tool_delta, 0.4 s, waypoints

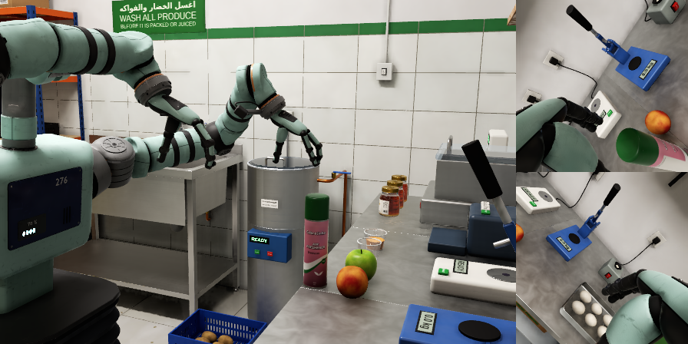R -126 145 867, 0 100 0, 92 0 -39, 81, tips 13 -10 103, 18 89 104, 3 89 105. L 86 189 1123, 8 99 14, -92 2 40, 81, tips 13 8 104, 18 -87 105, 3 -87 105. Camera 486, 0 19 98, 100 0 0

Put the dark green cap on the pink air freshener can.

done
